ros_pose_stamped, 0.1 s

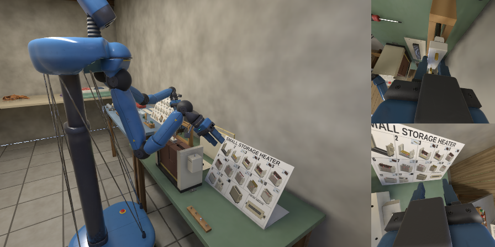R 441 -518 328, 55 -46 -70, 2 -82 57, 47. L 667 270 238, 0 -57 -82, 100 0 0, 29. Base. Camera -130 -1168 708, 49 81 -32, 86 -51 0
right_pose: {position: {x: 0.4410, y: -0.5181, z: 0.3282}, orientation: {x: 0.916, y: 0.096, z: 0.269, w: 0.281}}
right_gripper: {position: 0.0470}
left_pose: {position: {x: 0.6665, y: 0.2701, z: 0.2383}, orientation: {x: 0.675, y: 0.674, z: -0.212, w: 0.212}}
left_gripper: {position: 0.0294}
base: {forward: 0.0000, left: 0.0000, turn_left: 0.000}

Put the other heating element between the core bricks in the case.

right_pose: {position: {x: 0.4405, y: -0.5182, z: 0.3283}, orientation: {x: 0.916, y: 0.096, z: 0.270, w: 0.281}}
right_gripper: {position: 0.0468}
left_pose: {position: {x: 0.6654, y: 0.2700, z: 0.2640}, orientation: {x: 0.676, y: 0.673, z: -0.214, w: 0.212}}
left_gripper: {position: 0.0005}
base: {forward: 0.0001, left: 0.0000, turn_left: 0.000}
